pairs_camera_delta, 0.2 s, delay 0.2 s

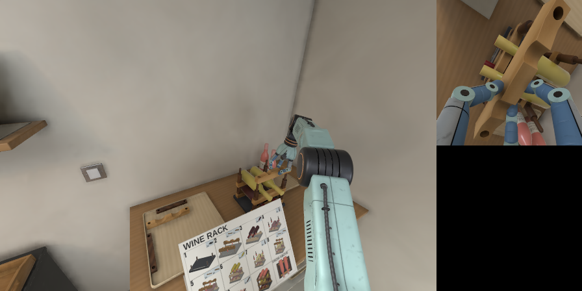R 301 125 800, -23 87 44, -46 -49 74, 29, tips 0 -17 147, 18 18 148, -19 16 148. Base. Camera 743, 0 -90 -44

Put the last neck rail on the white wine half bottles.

position x=-2 y=+5 z=+3 rotation rx=+2.8 ry=-0.4 rz=+0.7 grip=-15 thumb thumb_x=+0 thumb_y=+28 thumb_z=-16 index index_x=-9 index_y=-20 index_z=-7 middle middle_x=+10 middle_y=-22 middle_z=-8 | base forward=+0 left=+0 turn_left=+0.0
